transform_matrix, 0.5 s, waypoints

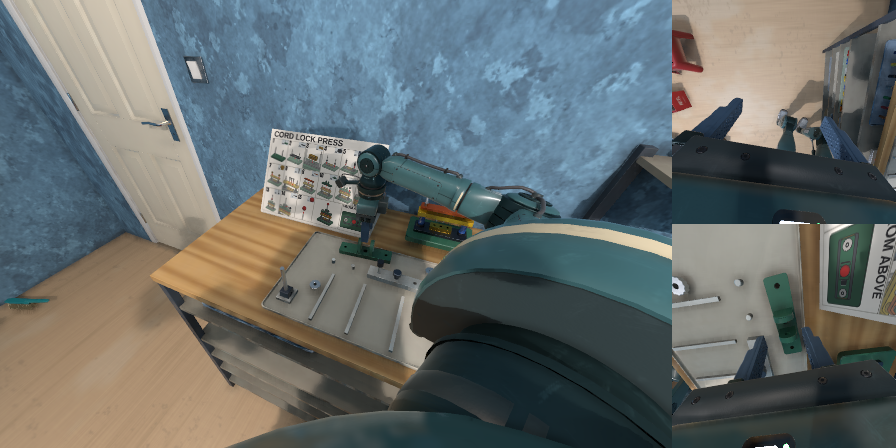R 427 -475 917, 0 0 -100, 51 -86 0, 50. L 365 301 1076, 17 3 -98, 17 -99 0, 110. Base. Head -42 38. Camera 93 -58 1357, 58 -53 -62, -67 -74 0
right matrix: 0.861 0.509 0.000 0.427 0.509 -0.861 0.000 -0.475 0.000 0.000 -1.000 0.917; gripper: 0.050
left matrix: 0.971 0.169 0.170 0.365 0.166 -0.986 0.030 0.301 0.173 -0.001 -0.985 1.076; gripper: 0.110
base: 0.000 0.000 0.000
head: -0.734 0.666

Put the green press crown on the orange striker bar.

right matrix: 0.861 0.509 0.001 0.426 0.509 -0.861 0.000 -0.476 0.001 0.001 -1.000 0.849
left matrix: 0.971 0.169 0.170 0.365 0.167 -0.986 0.030 0.301 0.173 -0.001 -0.985 1.076
head: -0.732 0.666
